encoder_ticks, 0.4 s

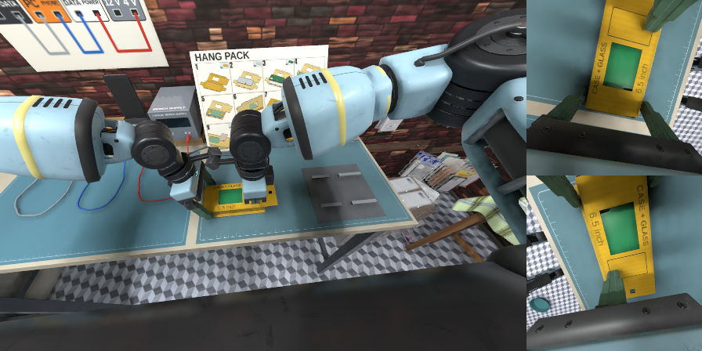R joints 132 13 -112 104 100 -69 -3, 431 -11 36, 0 0 -100, 100 1 0, 0. L joints 135 35 -123 112 103 -50 -22, 456 114 19, 0 -26 -97, -100 0 1, 97. Torso joints 405. Base. Head -6 52. Camera 189 -8 443, 61 -6 -79, -11 -99 0
3546,2191,775,3237,3186,1266,2013,0,3583,2447,650,3327,3215,1478,1802,97,405,0,0,2048,1979,2639

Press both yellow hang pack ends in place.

3598,2205,746,3344,3065,1296,2138,48,3586,2467,648,3334,3213,1473,1790,97,404,0,0,2048,1979,2638
